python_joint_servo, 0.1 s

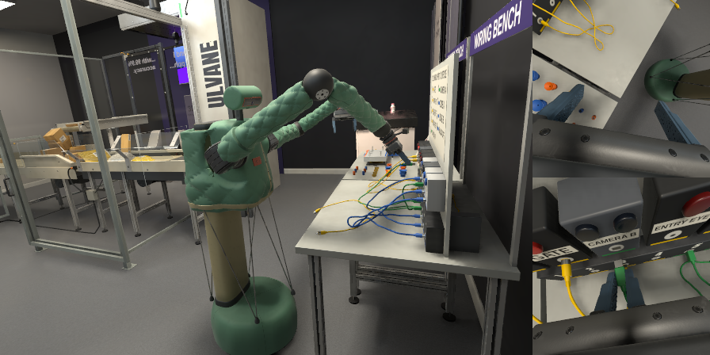R joints 123 2 -126 90 86 -54 91, 863 183 1024, 58 1 -81, 1 -100 0, 14. L joints 127 91 -100 125 120 -92 -32, 517 460 1164, 13 -40 -91, -95 -32 0, 110. Torso joints 596. Base. Camera 859 -1398 1374, -42 87 -24, 91 41 -10
right.servo_j([2.145, 0.030, -2.196, 1.579, 1.499, -0.934, 1.589])
right.gripper.move(0.014)
left.servo_j([2.223, 1.590, -1.740, 2.181, 2.087, -1.599, -0.550])
left.gripper.move(0.110)
torso.move(0.596)
base.move(0.000, 0.000, 0.000)

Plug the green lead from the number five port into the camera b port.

right.servo_j([2.133, 0.027, -2.196, 1.553, 1.495, -0.934, 1.572])
right.gripper.move(0.000)
